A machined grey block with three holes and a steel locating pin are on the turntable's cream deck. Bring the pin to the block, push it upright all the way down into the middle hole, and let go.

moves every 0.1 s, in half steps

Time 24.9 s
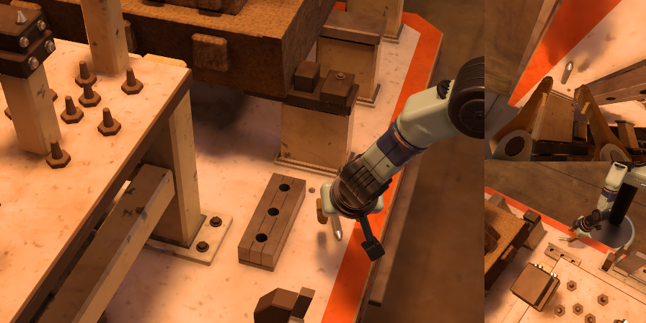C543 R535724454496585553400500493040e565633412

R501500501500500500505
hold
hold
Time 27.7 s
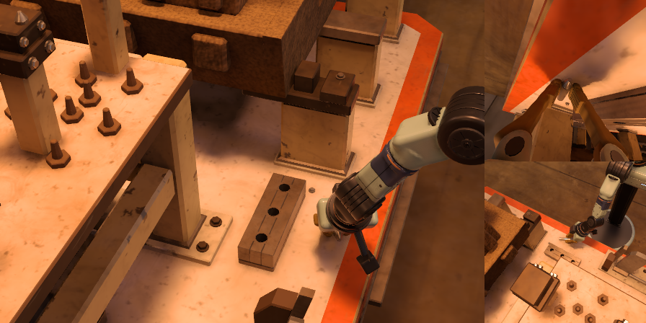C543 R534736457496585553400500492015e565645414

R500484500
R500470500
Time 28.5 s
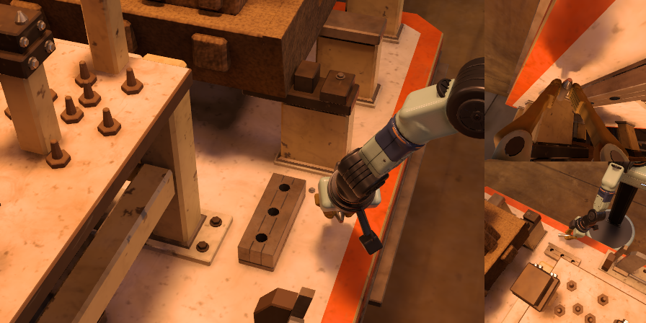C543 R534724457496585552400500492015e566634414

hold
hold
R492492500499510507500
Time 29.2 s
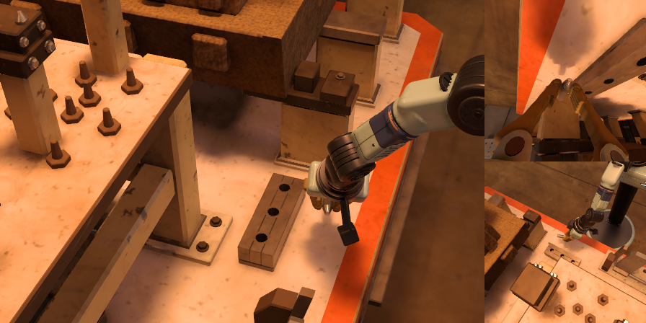C543 R528720458495587549402486514015e566634414

R453464501478546537500
R453466501471544538500
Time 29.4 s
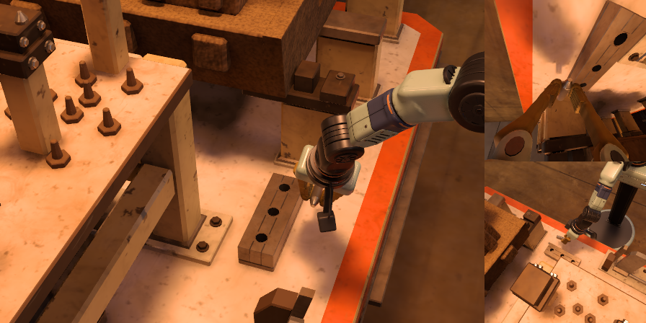C543 R525717458492589544406478528015e566633415

R456468501467542540500
R459472501464540540500
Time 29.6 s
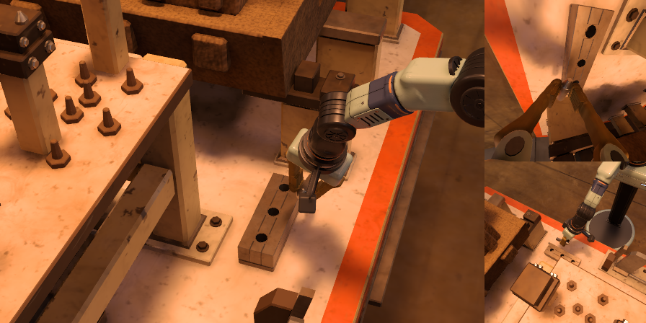C543 R520713458486592536416470545015e568633417

R462476498462538539500
R466480496459538539500
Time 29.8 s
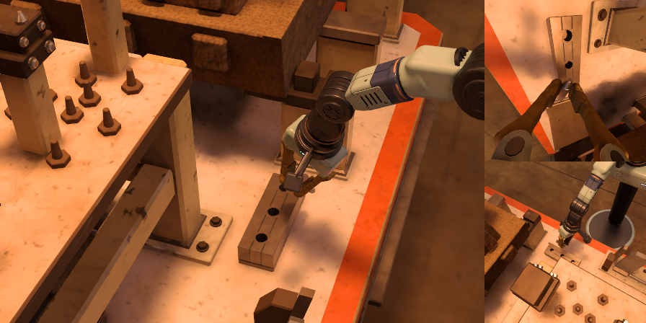C543 R515710457475594524431466564015e569633420

R469484496459536539500
R472490499458536538500
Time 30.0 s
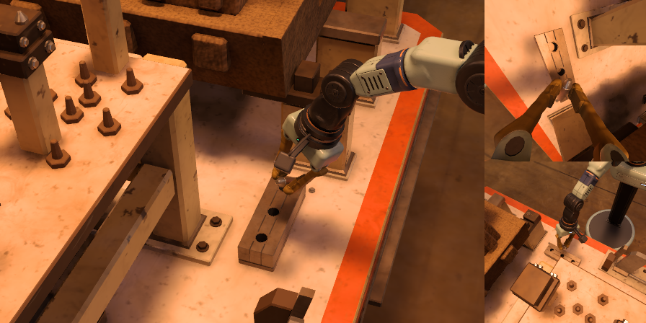C543 R511708457464592514446467578015e571633423

R476498500458536535500
R480508501458536535500
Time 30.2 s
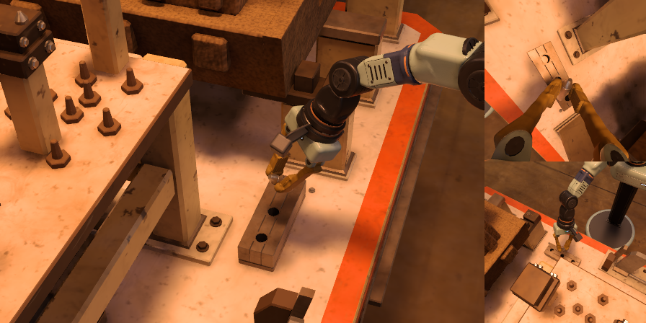C543 R509708457454589505460474588015e573634425

R483516504459536533500
R489520506463534529500
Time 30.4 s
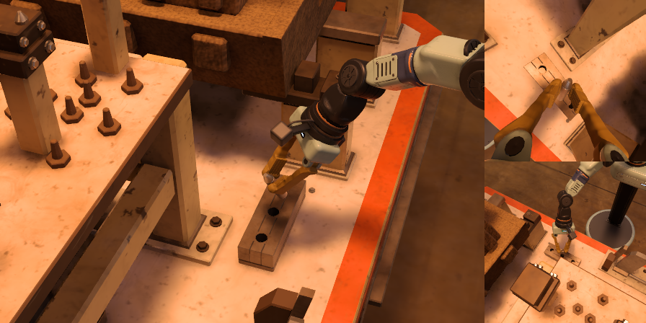C543 R507709457444583499475484596015e574637428

R492522506471530523500
R496520504480524517500
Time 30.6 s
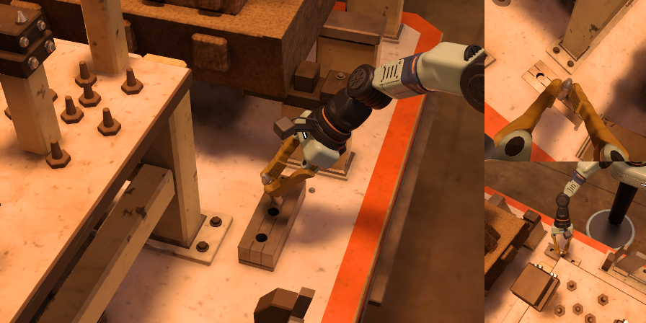C543 R506712458436577497487493599015e575640430

R497514503486518512500
R499508501492508506500
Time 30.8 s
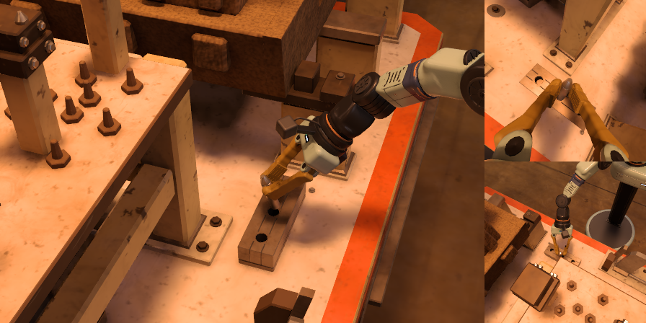C543 R505713458433575497493497600015e576641430

R500504500497502503500
R500500500
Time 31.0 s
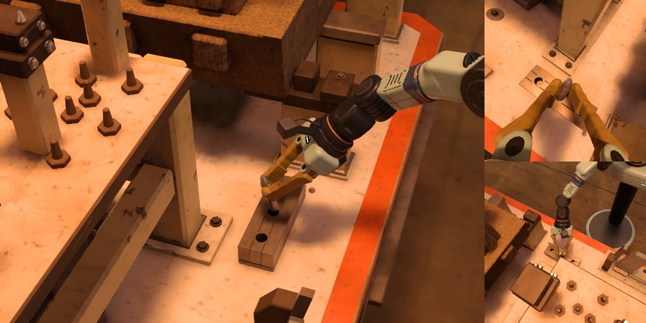C543 R505714459432573497495500600015e576642431

hold
hold
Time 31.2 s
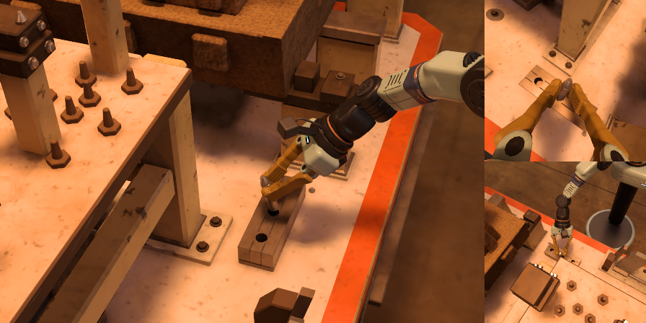C543 R505714459432573497495499600015e576642431

R500504500
R500508500
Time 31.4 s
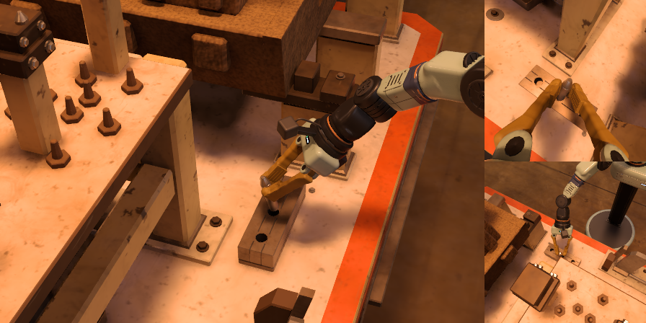C543 R505714458432573497495499600015e576643431

R500510500
R497508500
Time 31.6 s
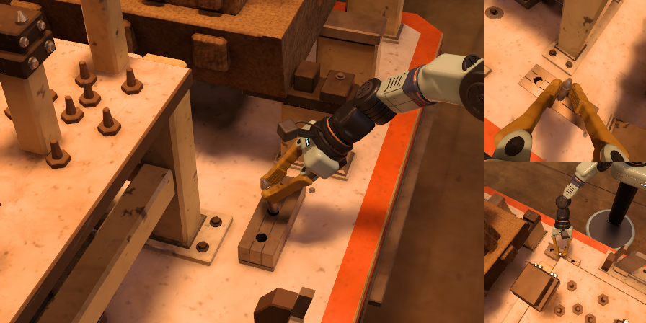C543 R505715458432573497495500600015e576644431

R497508500499500501500
hold
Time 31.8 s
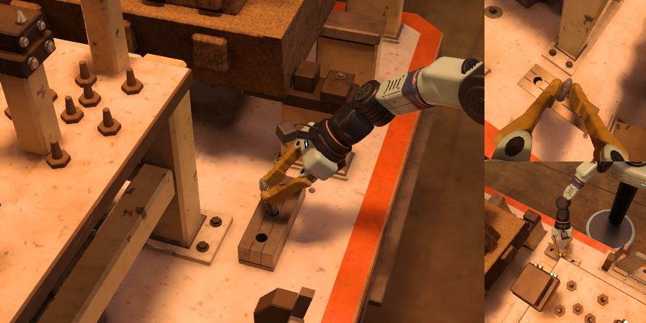C543 R505716458432573497495500600015e576645431

R500504500500500503500
hold
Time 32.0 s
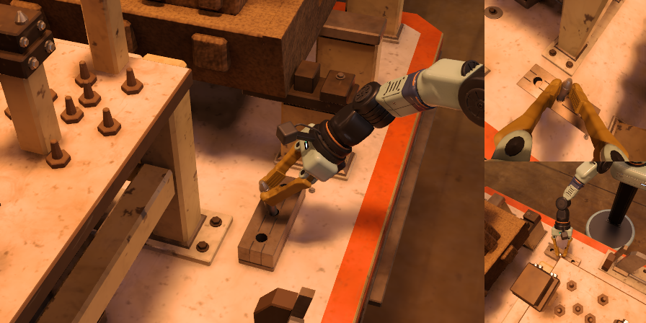C543 R505716458431572496495500600015e576646431

hold
hold
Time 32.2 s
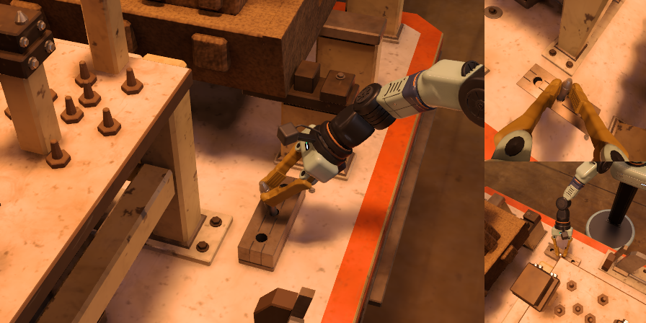C543 R505717458431572497495500600015e576646431

R506502500499500513500
R511506499497500524500
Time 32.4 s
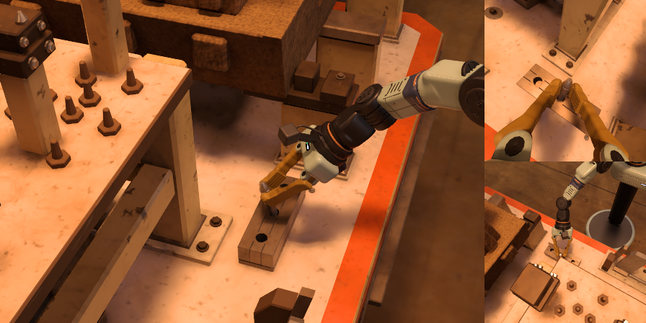C543 R505717458428570496495500600015e576646431

R514510502497500530500
R511514502499500528500
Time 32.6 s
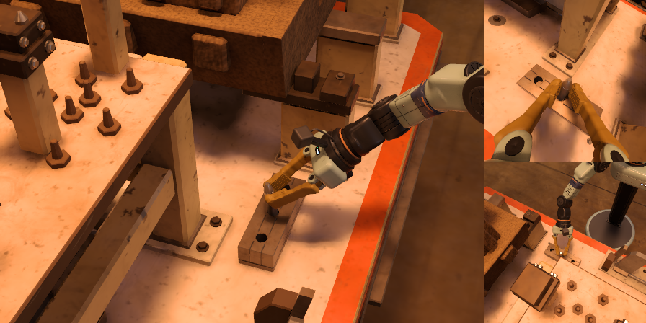C543 R506717458423564496495501600015e578647433

R509518502500502521500
R506518500501502511500
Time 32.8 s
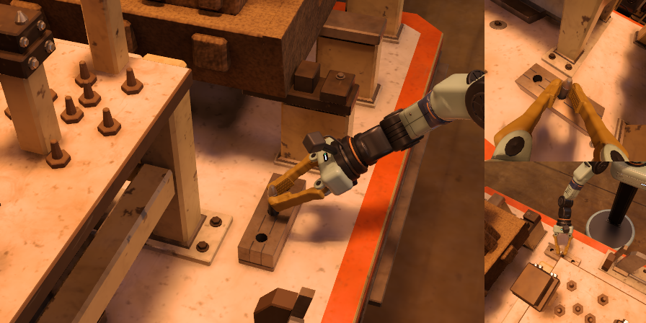C543 R507720459416555496495500600015e580651434

R503516500
R500514500
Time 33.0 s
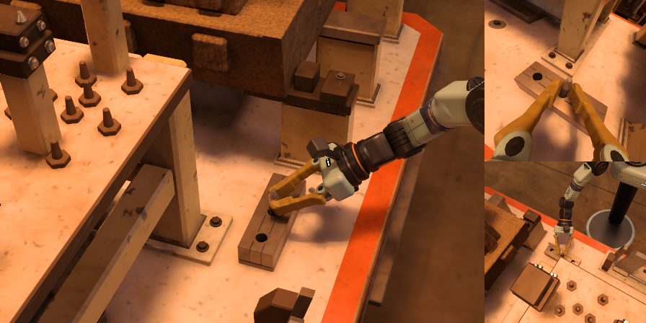C543 R508721458415553496495500600015e580653434

R500510500
R500506500
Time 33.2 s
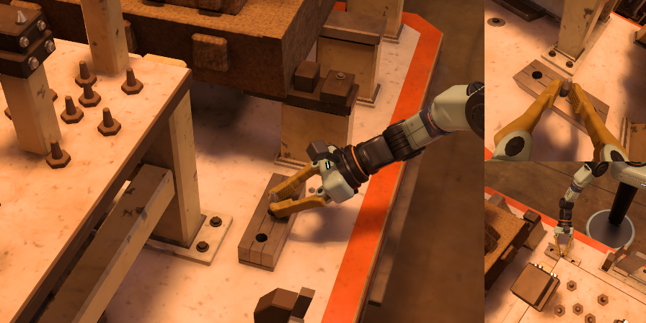C543 R508723459415553496495500600015e580655434

hold
hold
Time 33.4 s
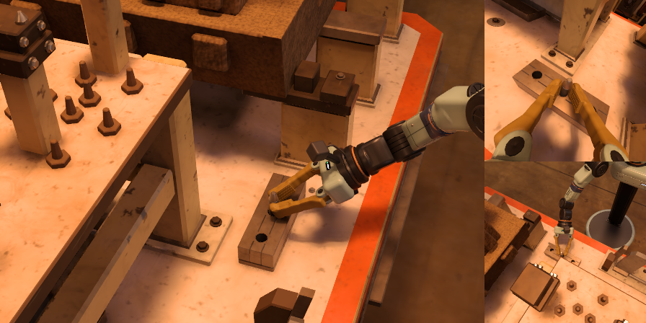C543 R508723459415553496495500600015e580655434

hold
R500504500500500500523
hold
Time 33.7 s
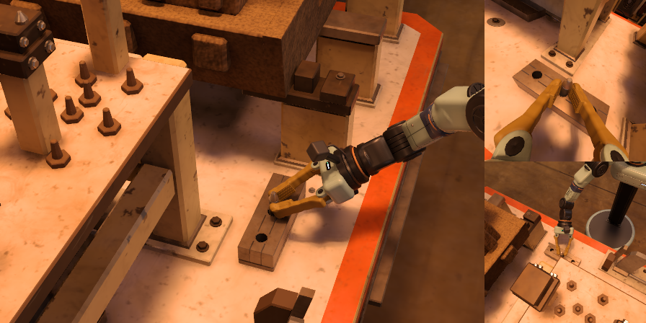C543 R508723459415553496495500600015e581655434

hold
hold
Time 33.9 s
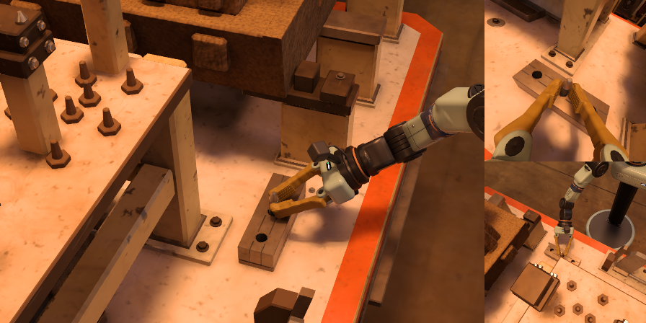C543 R508723459415552496495500600015e581656434

hold
hold
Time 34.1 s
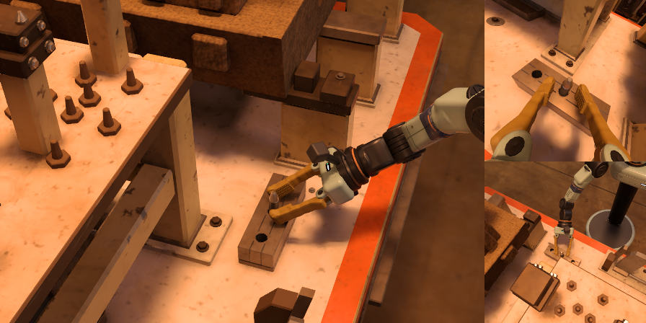C543 R508724459415553496495500600038e581656434

hold
hold
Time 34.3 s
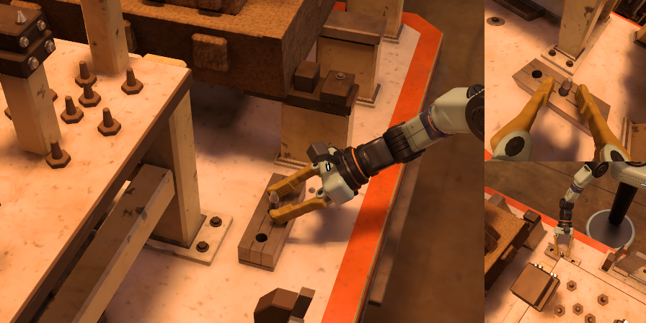C543 R508723459415553496495500600038e581656434

R506492500500500500517
R516482501
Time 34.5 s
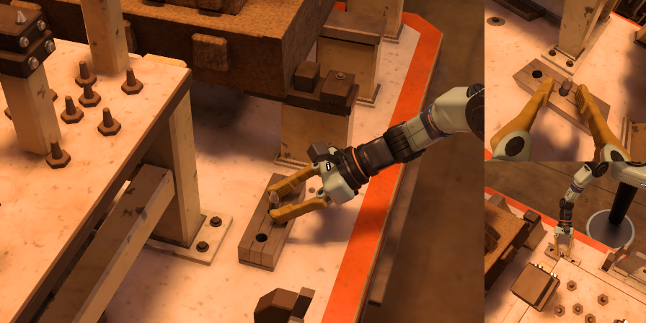C543 R508723459415553496495500600038e581655434

R528468501500500500540
R540454504500500500540
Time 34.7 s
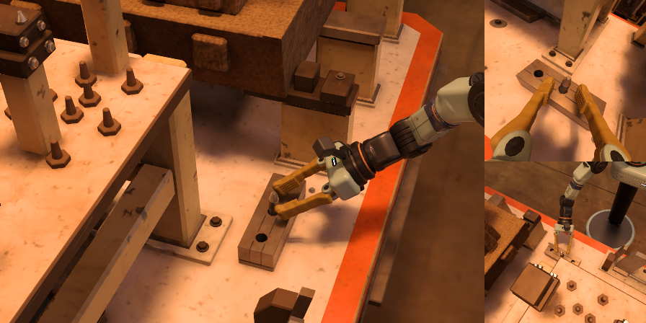C543 R511720459415553497496500600041e581649435

R547444502500498500540
R552440502500498500538
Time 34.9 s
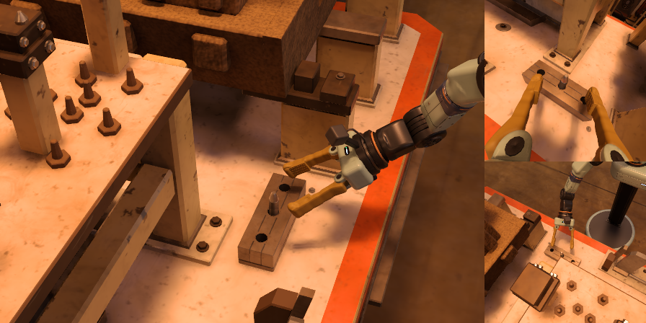C543 R516714459415553497496499600078e583641437

R548444500
R537456501
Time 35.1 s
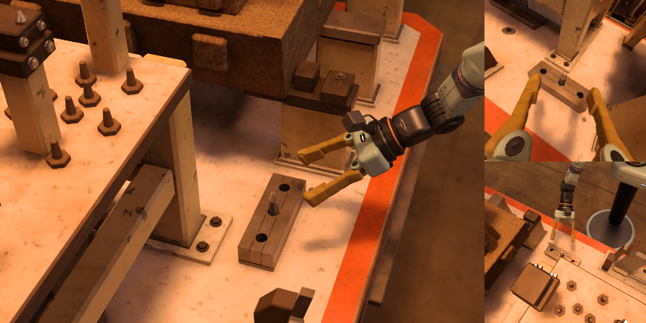C543 R521708459415553497496499600088e586634438

R521474500
R508490500
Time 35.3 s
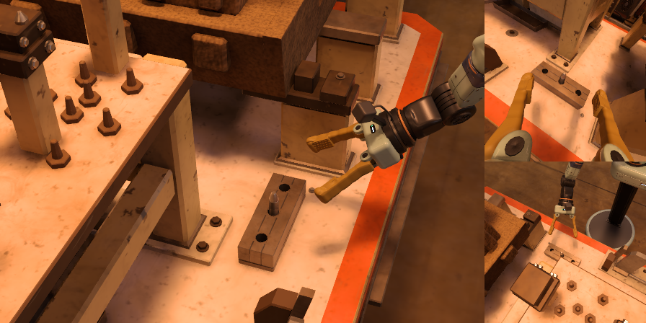C543 R524705459415553497496499600100e588631438

hold
hold
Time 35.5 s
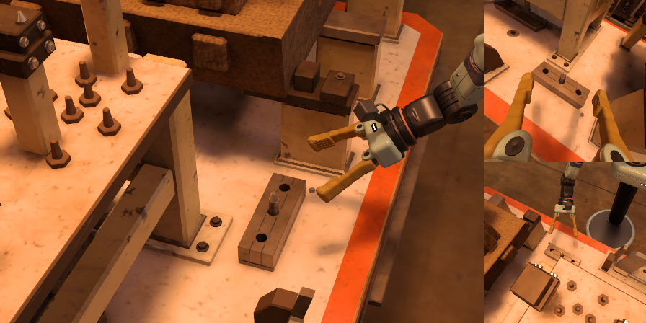C543 R524705459415553496495499600100e588630438

hold
hold
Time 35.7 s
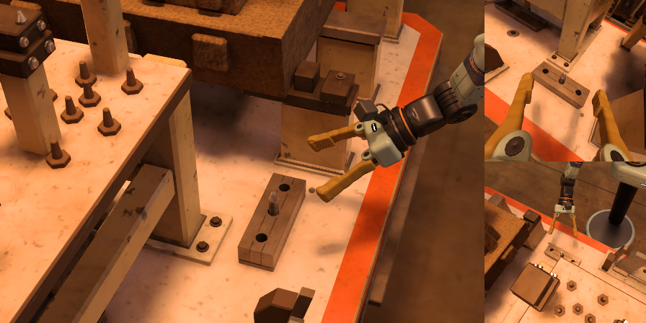C543 R524705459415553496495499600100e588630438

hold
hold
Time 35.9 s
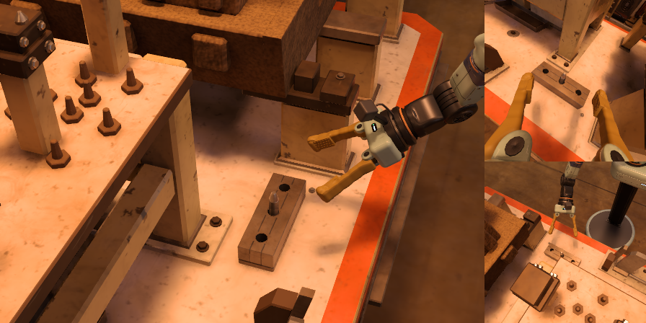C543 R524705459415553496495499600100e588630438

hold
hold
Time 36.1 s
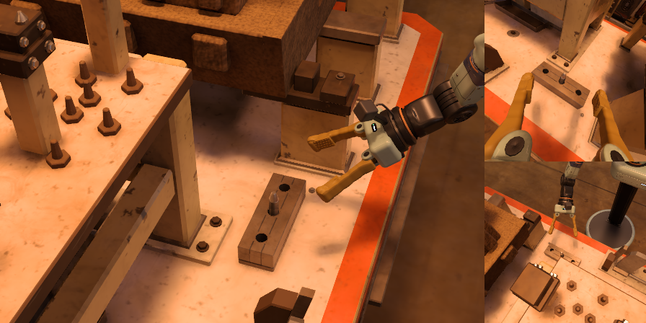C543 R524705459415553496495499600100e588630438

done
